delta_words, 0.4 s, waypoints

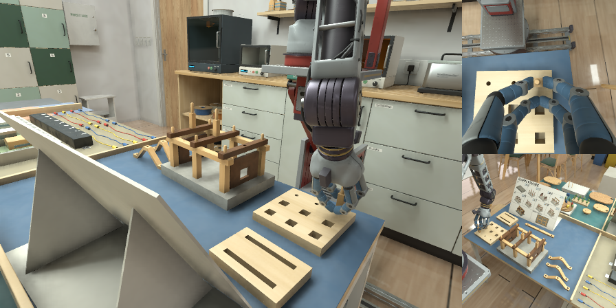R 239 298 502, 31 90 32, 72 0 -69, 7, tips 18 -12 145, 18 11 145, -18 5 145, -18 -4 145. Base. Camera 356, 1 36 93, 100 -3 0

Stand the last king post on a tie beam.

R left 8 up 129 close 7t500525486i500466479m500467477r500533477
